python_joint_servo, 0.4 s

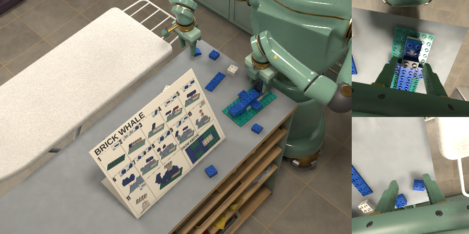R joints 129 83 -103 137 139 -117 110, 365 -332 919, 0 0 -100, -28 -96 0, 48. L joints 103 10 -77 112 139 -128 -48, 394 -13 924, 0 1 -100, 29 96 1, 48. Torso joints 199. Base. Camera 1298 337 2179, -42 -36 -83, -54 84 -8
right.servo_j([2.257, 1.449, -1.803, 2.400, 2.434, -2.046, 1.918])
right.gripper.move(0.048)
left.servo_j([1.797, 0.171, -1.353, 1.958, 2.421, -2.240, -0.844])
left.gripper.move(0.048)
torso.move(0.199)
base.move(0.000, 0.000, 0.000)

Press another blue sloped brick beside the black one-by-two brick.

right.servo_j([2.254, 1.448, -1.804, 2.398, 2.430, -2.042, 1.916])
left.servo_j([1.829, 0.232, -1.313, 1.847, 2.485, -2.305, -0.899])
